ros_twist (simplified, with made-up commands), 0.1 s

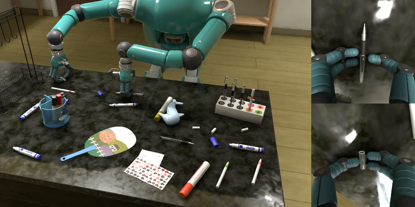R 361 -544 449, 0 0 -100, 87 -50 0, 13, tips 0 -16 129, 12 15 130, -12 15 130. L 423 -173 451, 0 0 -100, -99 -11 0, 18, tips 0 18 130, 12 -17 130, -12 -17 131. Base. Camera 1643 236 1277, -80 -18 -57, -22 98 0

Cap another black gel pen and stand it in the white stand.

right_twist: {linear: {x: 0.000, y: 0.000, z: 0.000}, angular: {x: 0.00, y: 0.00, z: 0.00}}
right_gripper: {position: 0.007}
right_thumb: {thumb_x: 0.000, thumb_y: 0.000, thumb_z: 0.000}
right_index: {index_x: 0.000, index_y: -0.010, index_z: 0.007}
right_middle: {middle_x: 0.000, middle_y: -0.010, middle_z: 0.006}
left_twist: {linear: {x: -0.002, y: -0.001, z: -0.015}, angular: {x: 0.00, y: 0.00, z: 0.00}}
left_gripper: {position: 0.009}
left_thumb: {thumb_x: 0.000, thumb_y: -0.020, thumb_z: 0.000}
left_index: {index_x: 0.000, index_y: 0.010, index_z: 0.000}
left_middle: {middle_x: 0.000, middle_y: 0.010, middle_z: 0.000}
cmd_vel: {linear: {x: 0.000, y: 0.000}, angular: {z: 0.00}}
